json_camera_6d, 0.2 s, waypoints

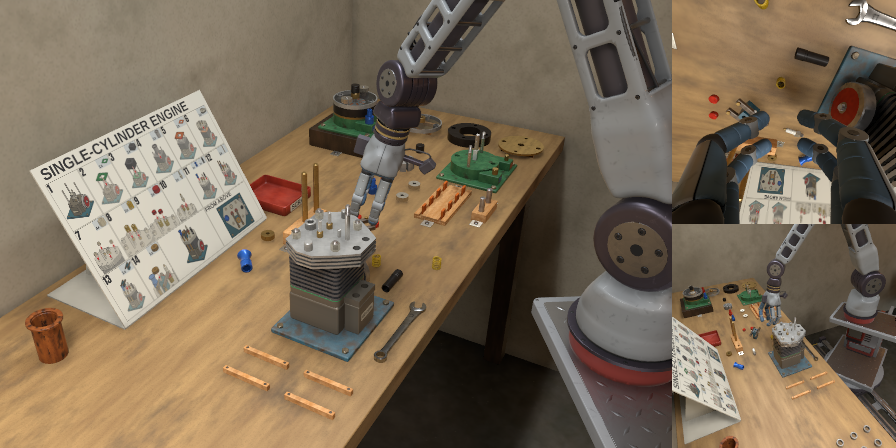R 58 -29 1273, -23 80 55, -25 50 -83, 30, tips 18 -23 147, 18 23 147, -18 24 147, -18 -23 147. Base. Camera 761, 0 -86 -52
{"arm": {"position": [0.058, -0.029, 1.273], "rotation": [0.939, 0.332, -0.090, -0.255, 0.496, -0.830], "gripper": 0.030, "thumb": [0.018, -0.023, 0.147], "index": [0.018, 0.023, 0.147], "middle": [-0.018, 0.024, 0.147], "ring": [-0.018, -0.023, 0.147]}, "base": [0.000, 0.000, 0.000]}

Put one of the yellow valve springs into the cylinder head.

{"arm": {"position": [0.062, 0.010, 1.302], "rotation": [0.937, 0.337, -0.086, -0.256, 0.502, -0.826], "gripper": 0.030, "thumb": [0.018, -0.023, 0.147], "index": [0.018, 0.023, 0.147], "middle": [-0.018, 0.023, 0.147], "ring": [-0.018, -0.023, 0.146]}, "base": [0.000, 0.000, 0.000]}
